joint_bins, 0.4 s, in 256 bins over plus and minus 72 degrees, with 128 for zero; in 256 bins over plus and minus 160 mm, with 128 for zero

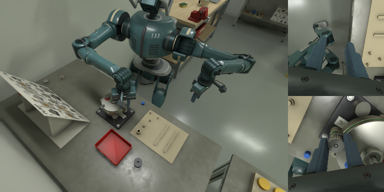R joints 90 4 -87 81 -90 93 -139, 450 54 135, 0 0 -100, 58 -81 0, 26. L joints 119 99 -101 136 -80 106 -76, 262 375 181, -1 0 -100, 91 -41 -1, 32. Torso joints 408. Base. Camera 834 307 777, -59 -23 -77, -43 90 6

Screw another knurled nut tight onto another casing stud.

128 128 128 128 128 128 149 0 128 128 128 128 128 128 128 75 128 128 128 128
